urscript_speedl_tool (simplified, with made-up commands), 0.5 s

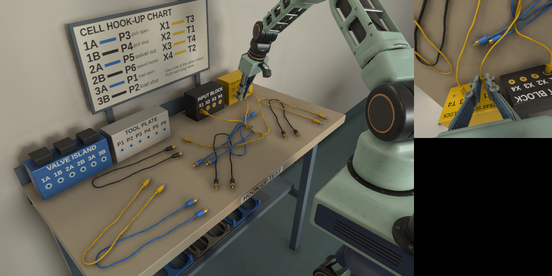R 119 562 1156, -24 94 23, -72 -1 -70, 13. Base. Camera 620, -2 55 83, 100 4 0

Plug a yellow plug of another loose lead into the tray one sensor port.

speedl(in_tool([-0.023, -0.001, 0.009, 0.00, 0.00, 0.00]), a=5)
rq_move(255)
set_base([0.000, 0.000, 0.000])
